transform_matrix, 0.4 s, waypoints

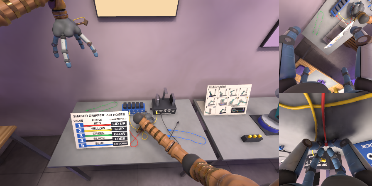R 716 -116 23, 44 -37 -82, 90 16 41, 17, tips 0 -17 178, 21 2 178, 0 19 179, -19 0 179. L 764 336 657, 0 0 -100, 0 -100 0, 195, tips 0 110 179, 110 0 179, 0 -110 179, -110 0 179. Base. Camera 118 -1 964, 72 -3 -69, -4 -100 0
right matrix: 0.017 0.900 0.437 0.716 0.914 0.163 -0.370 -0.116 -0.404 0.405 -0.820 0.023; gripper: 0.017; thumb: 0.000 -0.017 0.178; index: 0.021 0.002 0.178; middle: 0.000 0.019 0.179; ring: -0.019 0.000 0.179
left matrix: 1.000 0.001 -0.002 0.764 0.001 -1.000 0.000 0.336 -0.002 0.000 -1.000 0.657; gripper: 0.195; thumb: 0.000 0.110 0.179; index: 0.110 0.000 0.179; middle: 0.000 -0.110 0.179; ring: -0.110 0.000 0.179
base: 0.000 0.000 0.000

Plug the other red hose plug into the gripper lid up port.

right matrix: 0.018 0.899 0.438 0.717 0.915 0.162 -0.368 -0.117 -0.402 0.408 -0.820 0.019; gripper: 0.003; thumb: 0.000 -0.013 0.176; index: 0.012 0.000 0.174; middle: 0.000 0.011 0.175; ring: -0.010 0.000 0.175
left matrix: 1.000 0.000 -0.001 0.765 0.000 -1.000 0.001 0.336 -0.001 -0.001 -1.000 0.657
